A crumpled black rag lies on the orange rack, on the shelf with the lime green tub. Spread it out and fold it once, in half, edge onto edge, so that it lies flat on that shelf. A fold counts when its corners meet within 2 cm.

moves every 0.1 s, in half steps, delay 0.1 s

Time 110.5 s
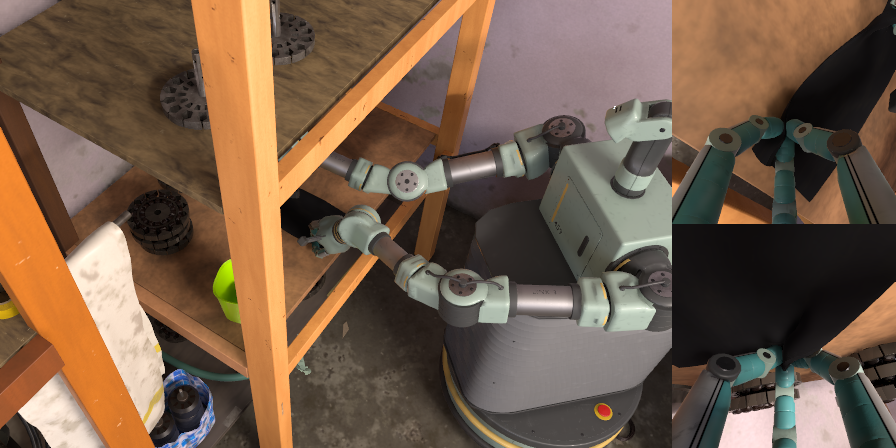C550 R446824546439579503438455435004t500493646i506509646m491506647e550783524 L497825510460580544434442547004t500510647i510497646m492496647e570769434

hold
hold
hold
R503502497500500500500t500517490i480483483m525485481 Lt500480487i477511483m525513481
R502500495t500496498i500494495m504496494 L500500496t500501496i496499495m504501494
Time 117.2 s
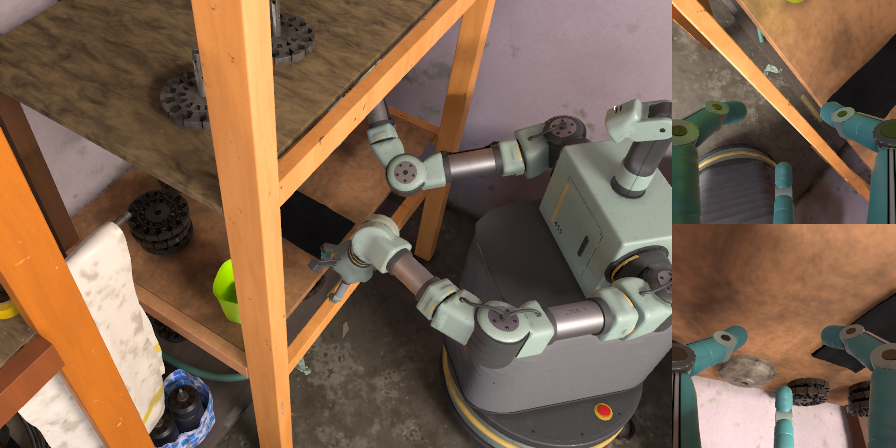C550 R498801584459591504450481415074t500455647i539523646m461522646e549780526 L509797464474593527432462563074t500545647i540477647m461477647e576743399

hold
hold
R500496500
hold
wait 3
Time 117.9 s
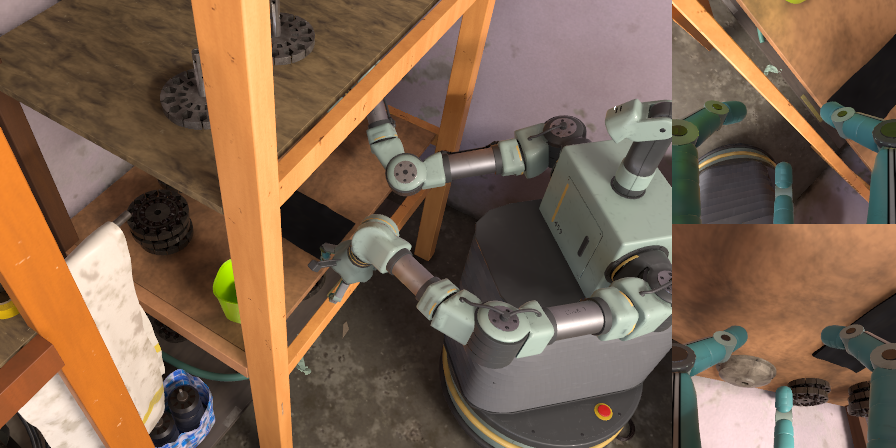C550 R498801584459591504450482415074t500455647i539523646m461522646e549780527 L509797464474593527432462563074t500545647i540477647m461477647e576743399

hold
hold
hold
hold
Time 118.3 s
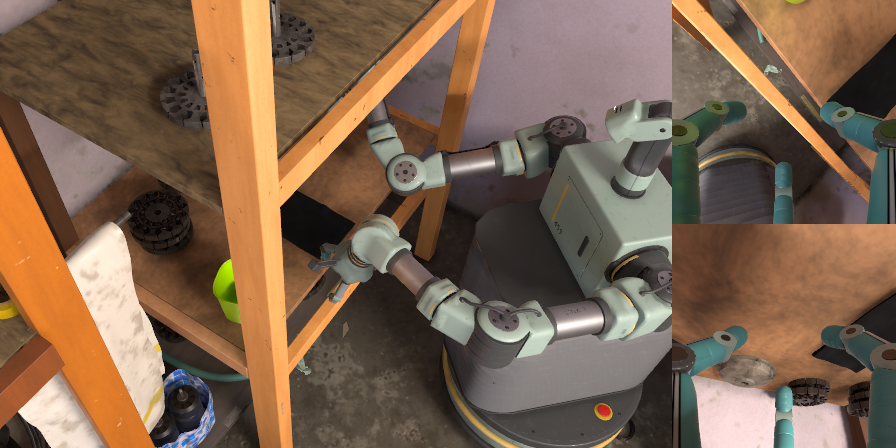C550 R498801584459591504450482415074t500455647i539523646m461522646e549780527 L509797464474593527432462563074t500545647i540477647m461477647e576743399

hold
hold
hold
hold
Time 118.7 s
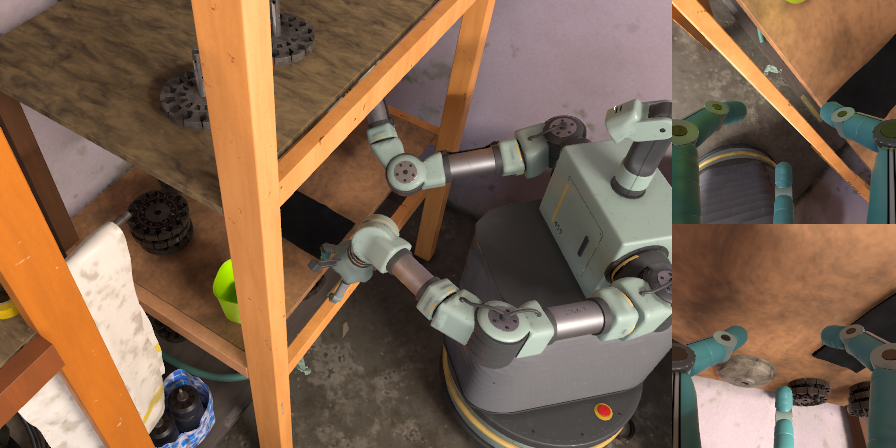C550 R498801584459591504450482415074t500455647i539523646m461522646e549780527 L509797464474593527432462563074t500545647i540477647m461477647e576743399

done
